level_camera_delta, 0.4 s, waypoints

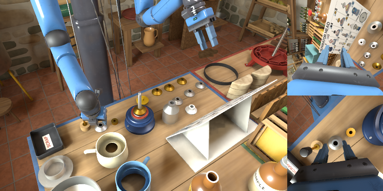R -198 719 582, 0 94 35, 100 0 0, 47. L 252 392 692, 39 77 -51, -55 64 54, 39. Base. Camera 776, 0 69 72, 100 -1 0

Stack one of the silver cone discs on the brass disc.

R501529501499500500460 L500500500 B500500500
